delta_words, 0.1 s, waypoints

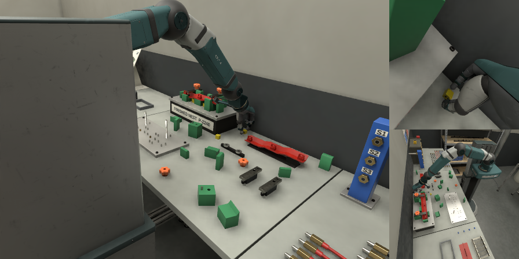R 230 440 974, 7 100 3, 73 -7 68, 16, tips 15 25 124, 15 68 126, 6 43 75. Base. Camera 445, 1 42 91, 100 -3 0

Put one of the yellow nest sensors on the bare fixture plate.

R right 1 up 1 tipaway 0 close 9t501505499i500495500m500500499 B500500500
